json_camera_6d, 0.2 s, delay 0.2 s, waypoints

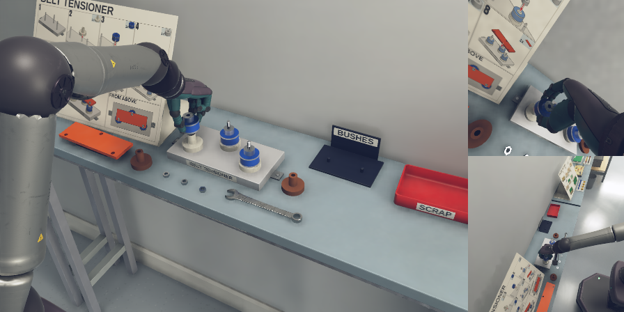R -99 -76 1144, 6 77 64, 51 -57 64, 32, tips 15 23 124, 24 69 125, 6 70 125, -10 43 56, -22 42 51. Base. Camera 1641, -6 -77 -64
{"arm": {"position": [-0.099, -0.076, 1.144], "rotation": [-0.858, -0.289, 0.425, 0.511, -0.573, 0.641], "gripper": 0.032, "thumb": [0.015, 0.023, 0.124], "index": [0.024, 0.069, 0.125], "middle": [0.006, 0.070, 0.125], "ring": [-0.010, 0.043, 0.056], "little": [-0.022, 0.042, 0.051]}, "base": [0.000, 0.000, 0.000]}

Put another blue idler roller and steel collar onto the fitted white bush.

{"arm": {"position": [-0.099, -0.068, 1.151], "rotation": [-0.858, -0.289, 0.424, 0.510, -0.574, 0.640], "gripper": 0.017, "thumb": [0.019, 0.053, 0.114], "index": [0.022, 0.055, 0.121], "middle": [0.006, 0.055, 0.120], "ring": [-0.010, 0.042, 0.056], "little": [-0.021, 0.042, 0.051]}, "base": [0.000, 0.000, 0.000]}
